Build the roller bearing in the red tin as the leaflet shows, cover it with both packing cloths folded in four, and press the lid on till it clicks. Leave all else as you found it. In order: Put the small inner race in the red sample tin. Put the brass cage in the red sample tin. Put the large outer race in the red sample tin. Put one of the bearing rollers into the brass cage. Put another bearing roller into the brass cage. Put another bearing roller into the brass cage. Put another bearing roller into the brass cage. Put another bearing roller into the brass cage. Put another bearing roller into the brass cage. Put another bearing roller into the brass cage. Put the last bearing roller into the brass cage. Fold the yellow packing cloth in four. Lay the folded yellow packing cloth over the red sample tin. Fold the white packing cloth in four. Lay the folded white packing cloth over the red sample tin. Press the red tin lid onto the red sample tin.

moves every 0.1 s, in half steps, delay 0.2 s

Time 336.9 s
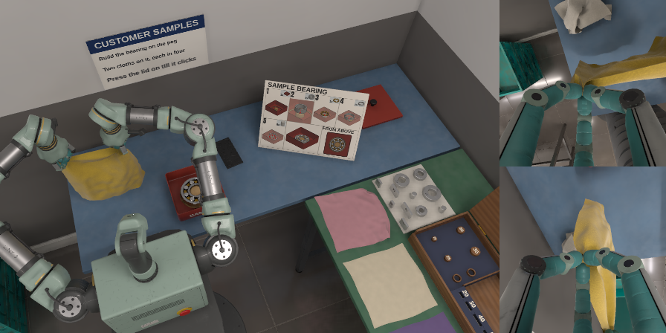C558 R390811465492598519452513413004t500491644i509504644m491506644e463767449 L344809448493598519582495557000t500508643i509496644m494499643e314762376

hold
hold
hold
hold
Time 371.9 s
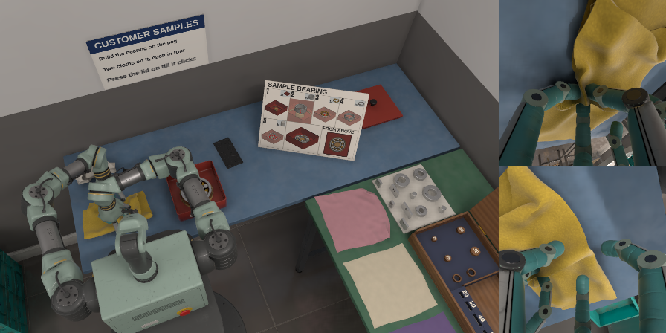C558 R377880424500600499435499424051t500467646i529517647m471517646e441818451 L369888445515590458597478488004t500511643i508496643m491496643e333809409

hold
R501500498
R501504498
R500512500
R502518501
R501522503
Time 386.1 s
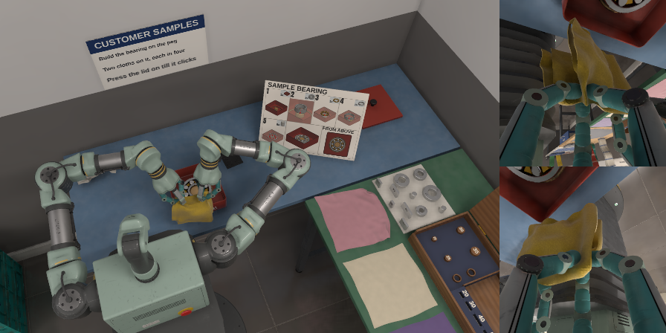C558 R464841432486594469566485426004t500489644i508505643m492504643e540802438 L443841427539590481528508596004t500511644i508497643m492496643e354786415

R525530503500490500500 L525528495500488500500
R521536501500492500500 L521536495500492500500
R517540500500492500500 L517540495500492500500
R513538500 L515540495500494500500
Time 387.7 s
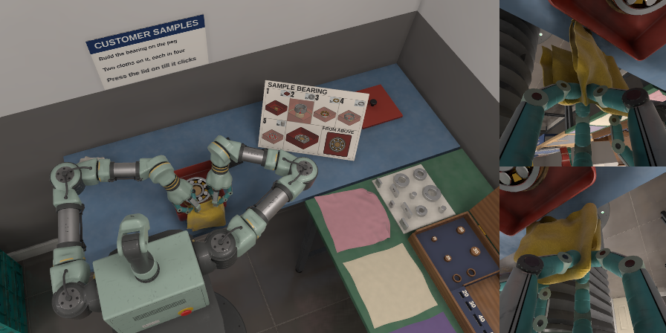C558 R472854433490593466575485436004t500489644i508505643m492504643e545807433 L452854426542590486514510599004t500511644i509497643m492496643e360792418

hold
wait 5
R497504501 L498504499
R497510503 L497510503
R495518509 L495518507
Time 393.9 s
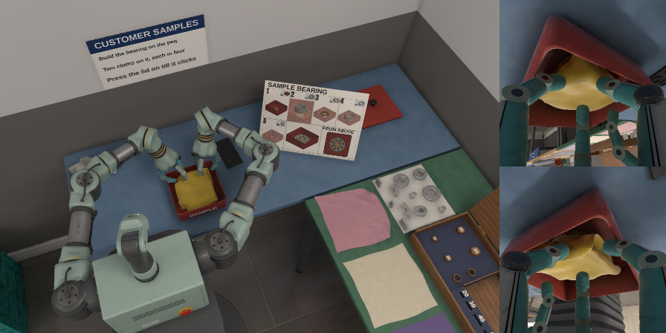C558 R456871481489595469576488436045t500473646i533518648m476514646e516811453 L432871472540591489513506599041t500527647i527484647m476486647e369807421

R504446512i488495498 L477448500i497501500
R502454511i487494498 L480456501
R502470507 L487470500
hold
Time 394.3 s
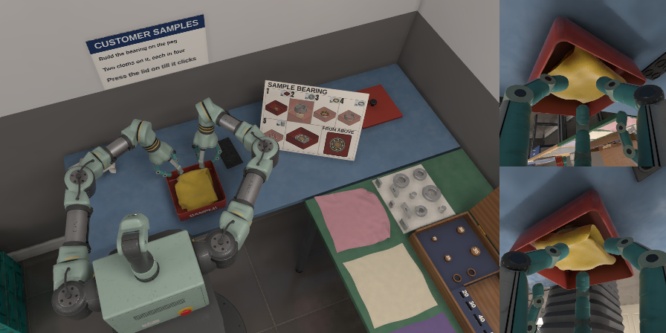C558 R457862484489595469576488436044t500473646i530517648m476514646e515806453 L428862473541591489513506599039t500527647i524486647m476486647e366802421

Ri498499500
hold
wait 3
R500496496 L498498495
L498498493
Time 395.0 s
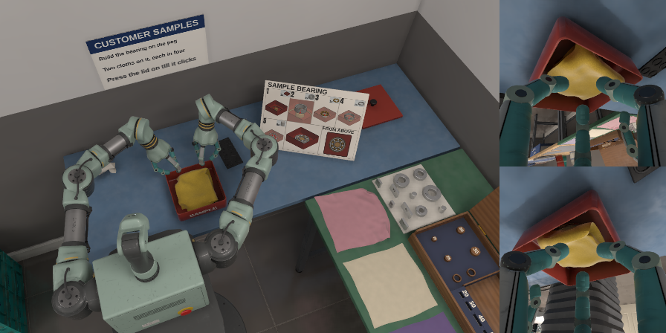C558 R457859485489594469576488436039t500473646i524514647m476514646e514804453 L427859474541591489513506599039t500527647i524486647m476486647e365800420

hold
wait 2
R495494496501504498500 L489494494499496502500
R493492495503508499500 L481490493499494504500
R489490494503512497500 L471488491498490506500
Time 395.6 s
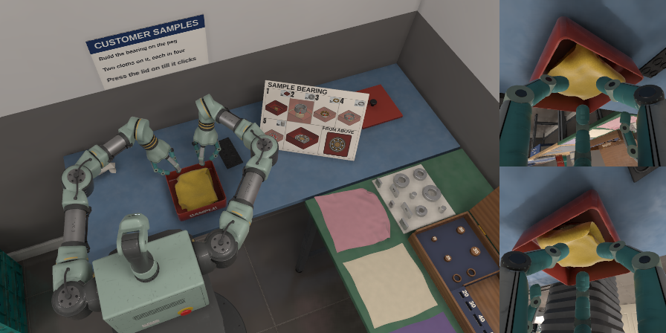C558 R457859485489594469576488436039t500473646i524514647m476514646e514803453 L427860473540591489513506599039t500527647i524486647m476486647e365799420

R488488493505514498500 L466486489499486508500
R486488493506516496500 L459486489498484510500
R484486492506518496500t500499500i500501500 L455484490498482512500t500501500i501500500m499499500
R480488490506520496500 L450484490498480512500
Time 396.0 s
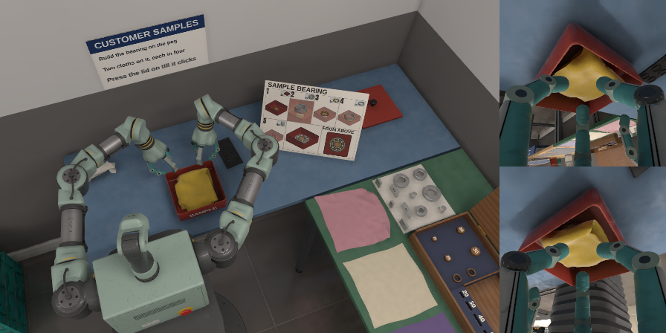C558 R455858484488595472570488430039t500473646i524514647m476514646e515803453 L422858472537592491506507600039t500527647i524486647m476486647e360797419

R478486490507524494500 L447484489498478512500
R474486488507524494500 L442484489497476514500
R470486489508526495500t500499500i501500500m499501500 L440484489497476514500t500501500i501499500
R466486489508528495500 L437484487496474516500
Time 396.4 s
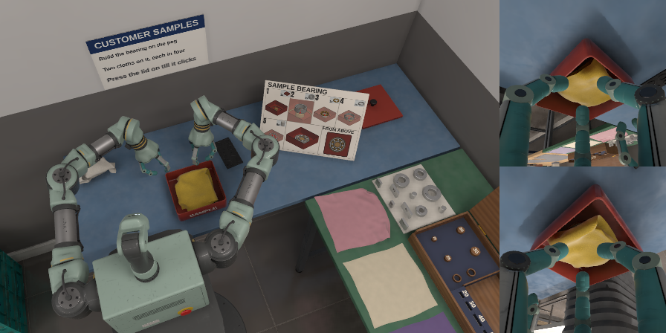C558 R452856483488597477560489421040t500472647i524514647m476514646e515803453 L413856471532595494493509599041t500528647i525486647m476486647e354792417

R464488489509528493500i501500500m499501500 L435484486496474516500t500501500m499500500
R462488488509530493500 L432486488496472518500
R458488487509530493500t500499500i501501500m499500500 L429486489496472518500t500501500
R456488486509532493500 L428488488496470518500
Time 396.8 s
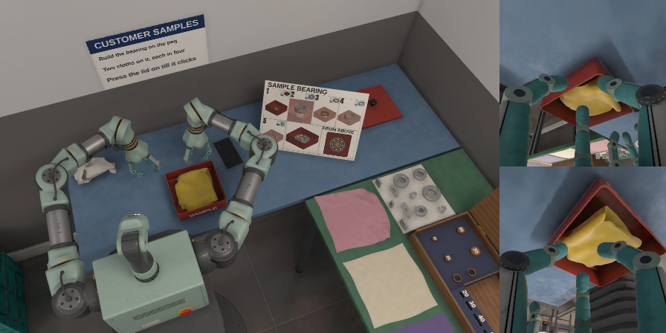C558 R447855482489598484546491412042t500471647i525514647m475515646e512803454 L402854470524597496477510597042t500529647i525485647m475486647e349787414

R454490487509532493500m499501500 L425488489496470518500t500501500i501499500m499499500
R450492486509534493500i501500500 L423492489497468518500
R449492488509534493500i501500500 L421494490496468518500
R445494486507536492500 L421496490496464516500
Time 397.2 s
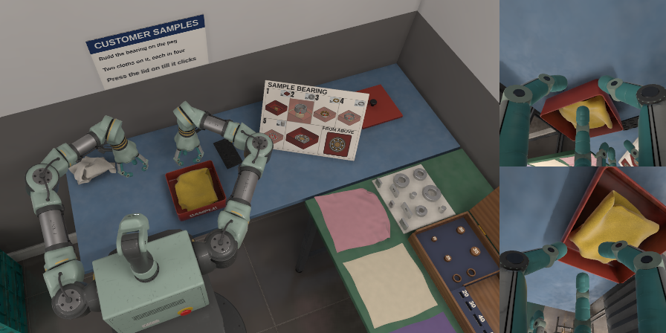C558 R440853481491599490531494405043t500470647i526515647m474515647e509803455 L392852469516599497462509592044t500530647i526485647m474485647e345784412

R445496486505538493500t500499500m499500500 L422498490498460512500t500501500m499500500
R441498487504542495500 L422498490499456508500
R437500487501542496500t500499500i501501500 L422500492500454504500t500501500i501500500
R433500486501542496500 L422502492499454504500
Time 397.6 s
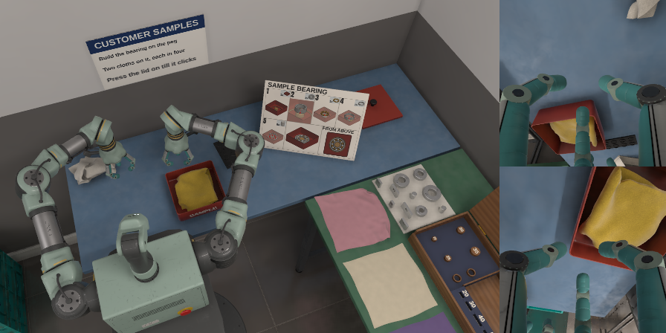C558 R430853479493600496507497400045t500469647i526515647m473515647e500803458 L377852467507600498440506579046t500531647i526485647m473485647e338781408

R431502485500542496500t500499500m499501500 L423504495499454504500t500501500m499499500
R429502484501542496500 L425504496499454504500
R428504486501542496500t500499500i501500500 L426504498500456504500i501499500
R426504486501540496500 L427506496500456504500
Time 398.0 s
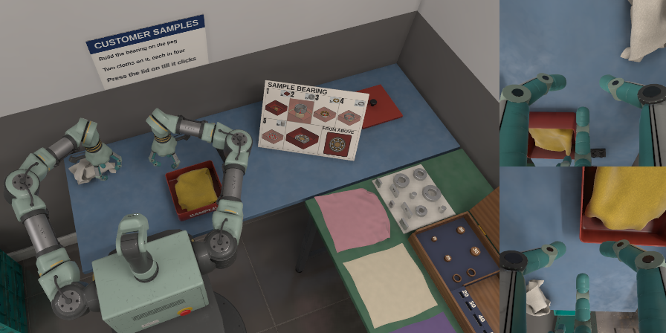C558 R419854477495600498482497402047t500468647i527516647m473516647e489804459 L364853467506600499420505560047t500532647i527485647m473484647e332781404

R426504486499538497500m499500500 L430506498500458504500t500501500
R428504486501536498500 L432506498499460504500
R430506487501534498500 L436508500499462504500
R433506486501534496500 L439508499499464504500
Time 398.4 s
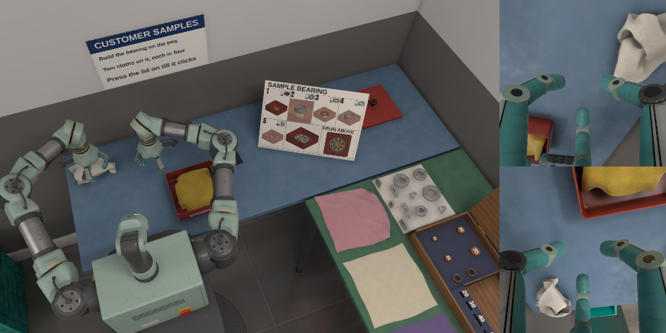C558 R407855475497600499460497408048t500468647i528516647m472516647e477805460 L352854467504600500408504539049t500533647i528484647m472484647e327782401

R435506486501532496500t500499500i501501500 L443508498500466504500m499499500
R438504488501530498500 L447506499500468504500
R444504490501526498500 L451506499500470504500
R448504489501524498500 L455506500499472502500
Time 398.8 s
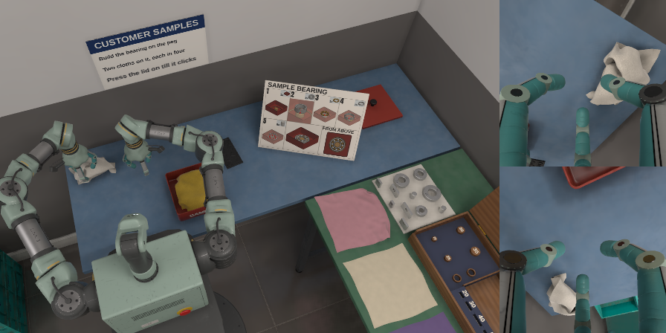C558 R397856473499600499445499416049t500467647i528516647m472516647e468806459 L343856467502600500402502522049t500533647i528484647m472484647e325783400

R452504491501522498500 L462506499499476502500
R459504491501520498500 L468506501499478502500
R467504492500516500500 L475506499499482502500
R479502492500510500500 L483502500
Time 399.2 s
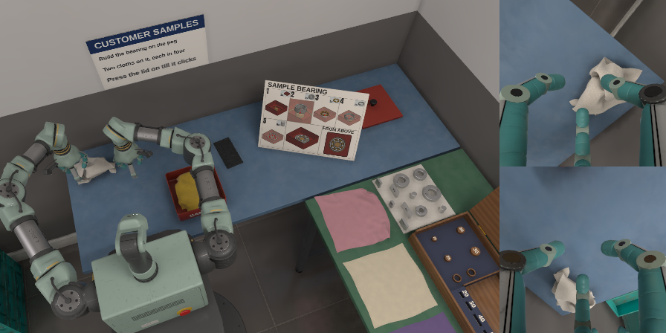C558 R387857472500600500433500426050t500467647i529517647m472516647e455806457 L334857468501600500400501504050t500533647i528484647m471483647e323785399

hold
hold
hold
hold
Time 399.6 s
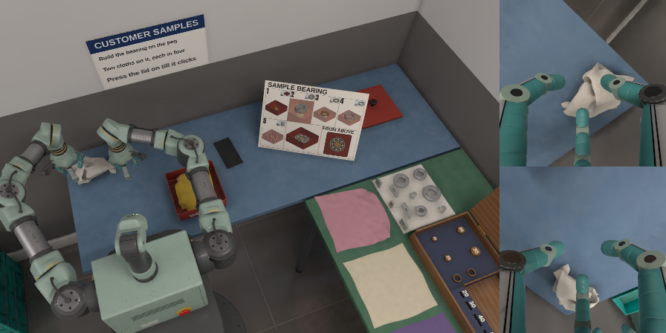C558 R384858471500600500430500429050t500467647i529517647m472516647e452807456 L332858468500600499400500499050t500533647i528484647m471483647e323786399

hold
R504498500 L505498498
L506496500
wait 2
L503498497
hold
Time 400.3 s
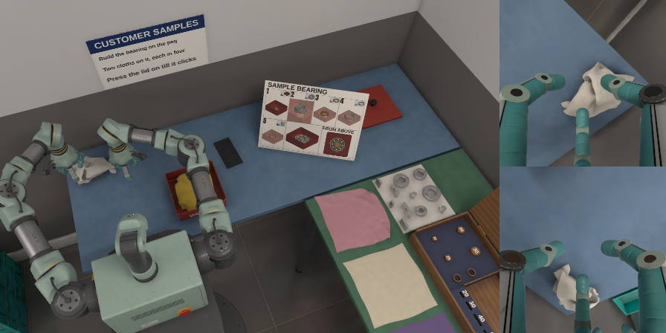C558 R384858471500600500430500429050t500467647i529517647m472516647e453807456 L332858468500600500400500500050t500533647i528484647m471483647e323786399

hold
R512498502 L511500498502494501500t500502500i502499500m499500500
R521498506500496500500 L522502499502488501500t500504500i503498500m497499500
R534498513500494500500 L534508500500480500500i504498500m497498500
R539498515500492500500 L542512501500476500500
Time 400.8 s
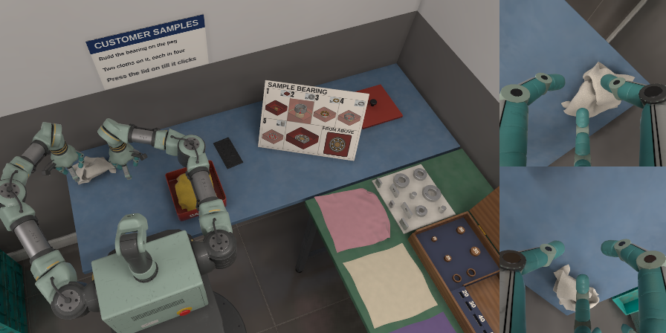C558 R385858472500600500430500429050t500467647i529517647m472516647e454807456 L333858468500600500400500498051t500534647i529483647m471483647e323786399

R545498517500490500500 L548516503500470500500t500504500i504498500m496498500
R549498518500490500500 L550518504500466500500t500503500
R551498519500488500500 L554522505500464500500t500506500i505497500m495497500
R550500521500488500500 L556528504500462500500t500503500i503498500m497498500
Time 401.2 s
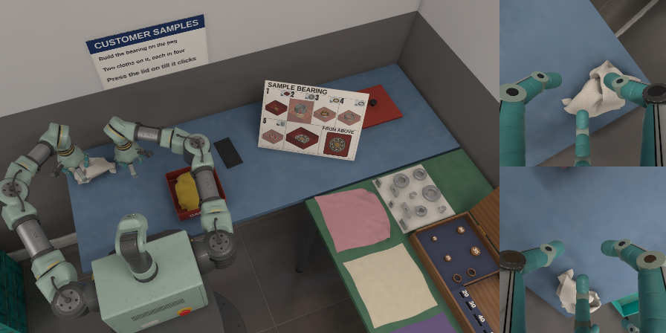C558 R391858474500600499433500425050t500467647i529517647m472516647e460807458 L339861469500600500401500484060t500538647i533481647m467481647e325787401

R547500522500488500500 L555532506500462500500t500505500i505497500m495497500
R545500521500488500500 L553534507500462500500t500503500i503498500m497498500
R544498520500486500500 L551536506500466500500t500505500i504498500m496498500
R542498520500486500500 L549538505500470500500
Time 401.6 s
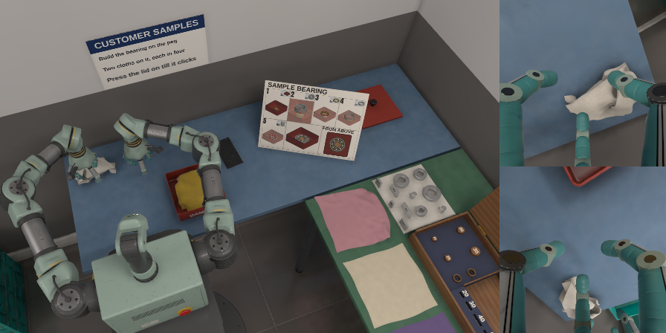C558 R399859478500600499439500421050t500467647i529517647m472516647e467806459 L348866470500600500407500463071t500543647i538478647m462478647e329790405

R538500518500488500500 L544540508502474501500t500503500i503498500m497498500
R535500520500488500500 L540540508502476501500t500503500i503498500m497498500
R530502516500490500500 L533538508500478500500
R525502513502490501500 L529536509500480500500t500502500m498499500
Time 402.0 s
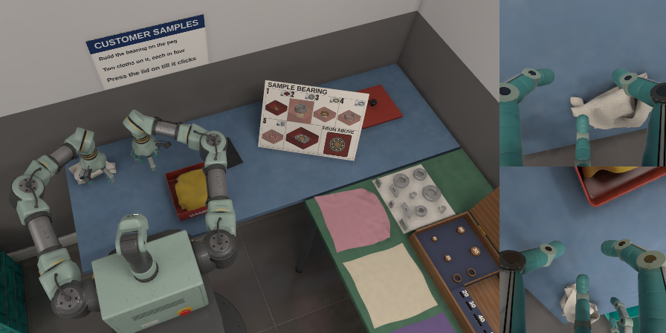C558 R406859482500600499445500417050t500467647i529517647m472516647e473806460 L356873472500600500415500447079t500547647i541477647m459476647e333795408

R519502511502492501500 L523532506500482500500
R514502507 L519524505500486500500
R509500505500496500500 L511514500
hold
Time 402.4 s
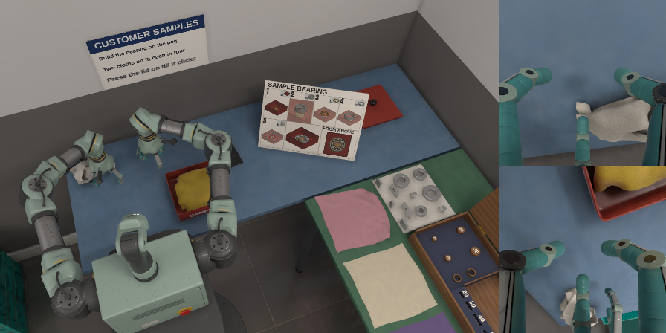C558 R409859485500600500449500414050t500467647i529517647m472516647e475806460 L360878474500600500421500438083t500550647i542476647m457475647e336798411

L501500496
hold
R501496496
hold
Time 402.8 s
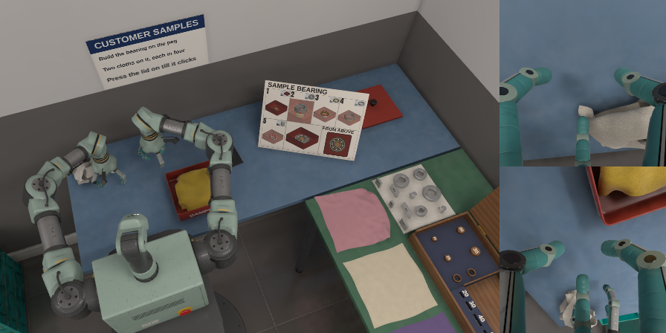C558 R410860486500600500451500413050t500467647i529517647m472516647e476806460 L362881474500600499424500436083t500550647i542475647m457475647e337800411

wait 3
R499496497 L499498497
L497498497
hold
R500498496
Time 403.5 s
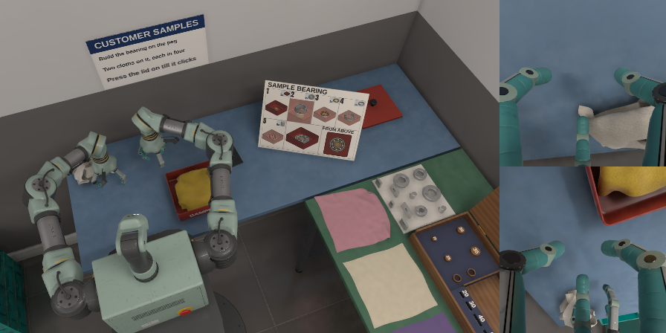C558 R410860486500600500451500413050t500467647i529517647m472516647e476806460 L362881474500600499424500436083t500550647i542475647m457475647e337800411

hold
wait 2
L501500498
L501504498
L500508500
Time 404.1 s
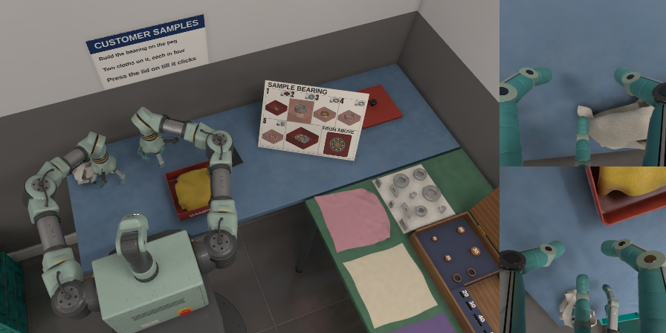C558 R410860485500600500451500413050t500467647i529517647m472516647e476806460 L361881474500600499424500436083t500550647i542475647m457475647e337800411

L499510502
L499512504
L499512504
L499510502
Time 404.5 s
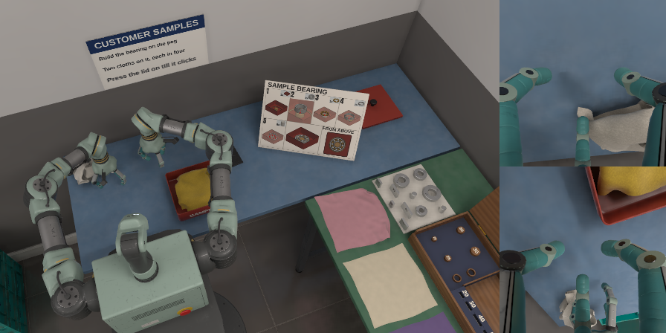C558 R410860485500600500451500413050t500467647i529517647m472516647e476806460 L361883475500600499424499436083t500550647i542475647m457475647e338802412

L497510503502498501500
L497510503
L497512503
L499510502500500500500
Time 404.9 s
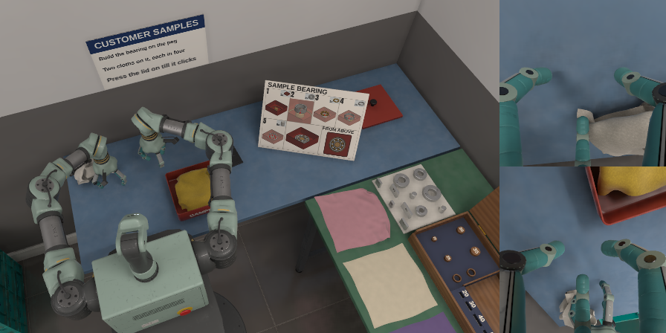C558 R410860485500600500451500413050t500467647i529517647m472516647e476806460 L361885476500600500424500435083t500550647i542475647m457475647e338803412

L500508500
L501506498
L501504498
L501504498
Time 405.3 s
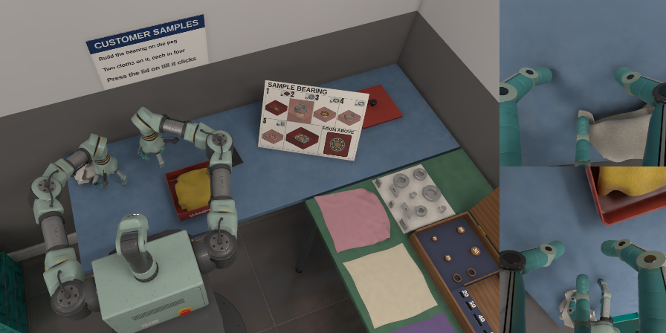C558 R410860485500600500451500413050t500467647i529517647m472516647e476806460 L361887477500600500424500435083t500550647i542475647m457475647e339805413

L501506498
L500506496
L500506496
L500496496
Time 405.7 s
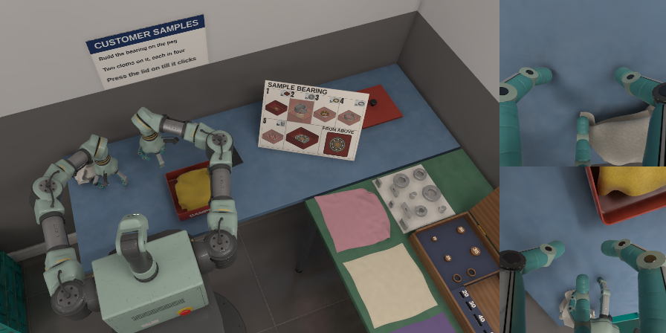C558 R410860485500600500451500413050t500467647i529517647m472516647e476806460 L361888477500600500424500435083t500550647i542475647m457476647e340806413

Li501499499
hold
hold
hold
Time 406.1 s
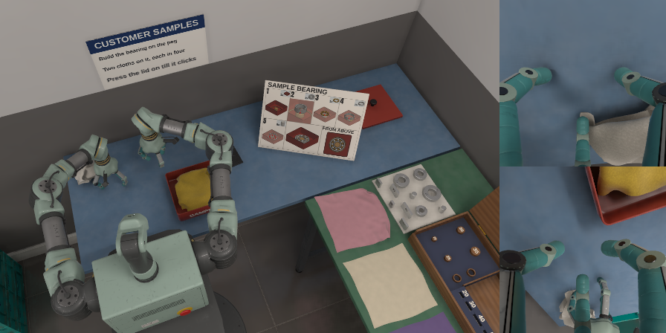C558 R410860485500600500451500413050t500467647i529517647m472516647e476806460 L361888477500600500424500435084t500550647i543475647m457475647e339806413

hold
L501498496
L500502496
L500504496
L500506496
hold
L500506496
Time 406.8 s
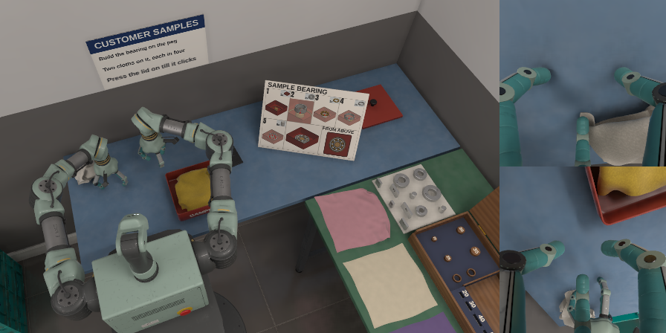C558 R410860485500600500451500413050t500467647i529517647m472516647e476806460 L361888477500600500424500435084t500550647i543475646m457475647e339806413

hold
L500504494
L502504490
L506506485m499499500
L508506479
L510504474
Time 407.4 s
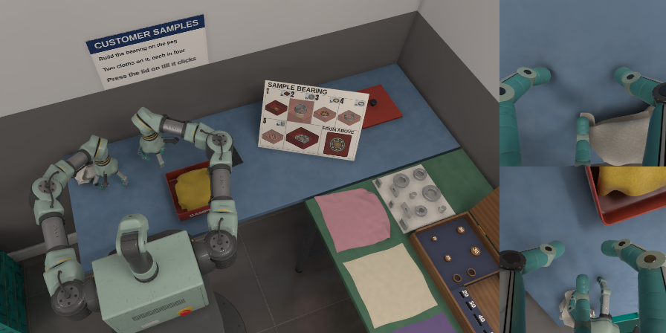C558 R410860485500600500451500413050t500467647i529517647m472516647e476806460 L361888477500600501424500435084t500550647i543475646m457475646e339806413

L509504469i501501501
L510504467m503501501
L512504468
L512504468i502501501m503502501
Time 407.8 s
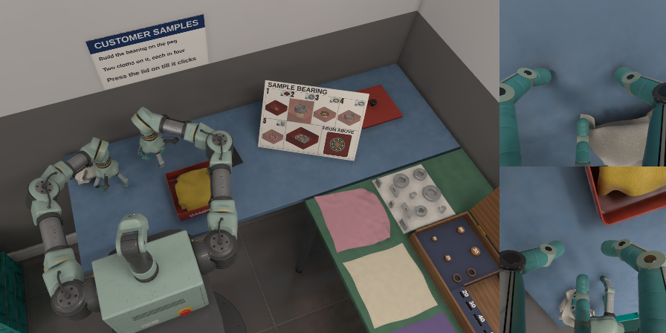C558 R410860485500600500451500413050t500467647i529517647m472516647e476806460 L362888474500600501424500435085t500550647i542475646m454474646e337805412

L513504466m504502501
L511506466i503500501
L511506466
L511506466m504502500
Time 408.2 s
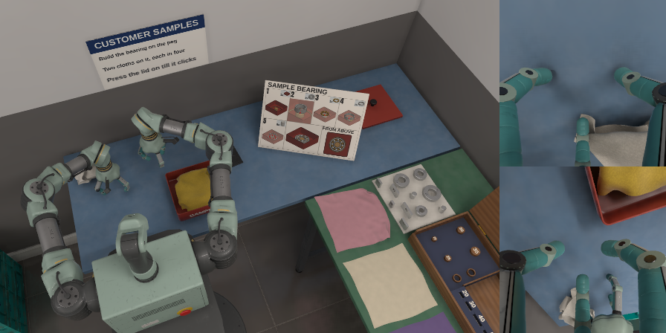C558 R410860485500600500451500413050t500467647i529517647m472516647e476806460 L364888470500600501424501435084t500550647i542475647m455474647e334803410

L513506466i503500500
L513504466
L513504466
L511504466i503499500
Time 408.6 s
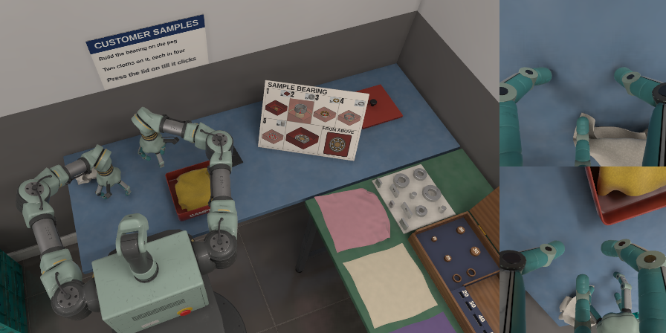C558 R410860485500600500451500413050t500467647i529517647m472516647e476806460 L366888465500600501424501435083t500550647i543475647m457475647e332802408

L511504466
L510504467
L512504468i501500500m501501501
L510504472
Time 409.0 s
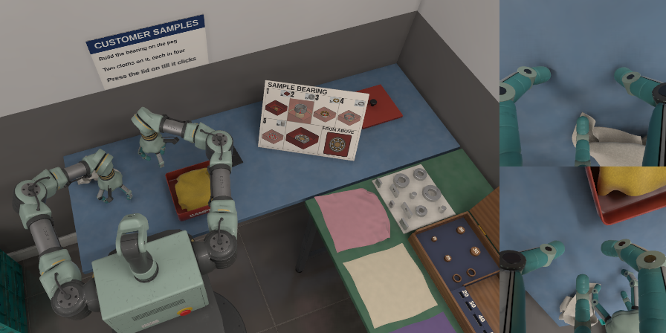C558 R410860485500600500451500413050t500467647i529517647m472516647e476806460 L368888460500600501424501435084t500550647i545475647m457475647e329801407

L509504476m501501500
L505506481i499500500
L504506484
L502504488i499500500
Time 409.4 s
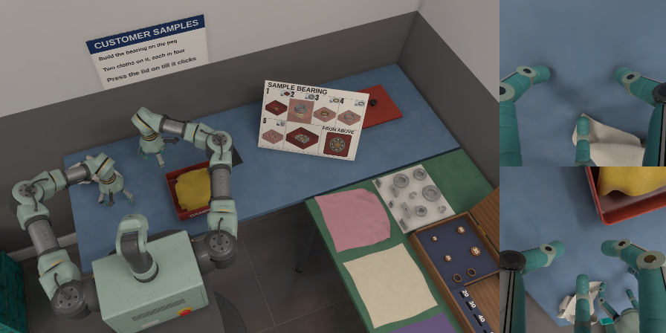C558 R410860485500600500451500413050t500467647i529517647m472516647e476806460 L370888456500600501424500435085t500550647i545475647m456475647e328800406

hold
Li500501500m502500501
hold
hold
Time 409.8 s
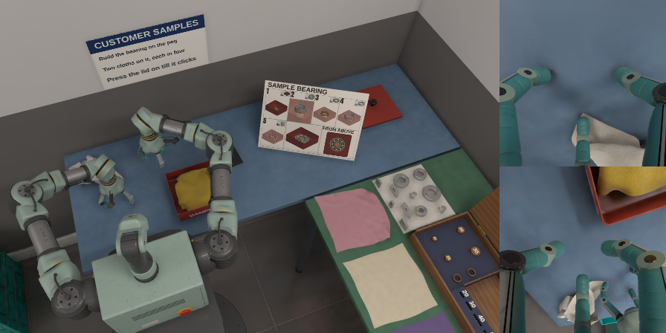C558 R410860485500600500451500413050t500467647i529517647m472516647e476806460 L370888455500600501424500435084t500550647i543474646m456475646e328800406

hold
L499498497498500499500t500499500i499501500m503501500
L499496497t500498500i498501500
L497488501t500495500i494504500m506503500
L498480506498502499500t500489498i487508498m513508498
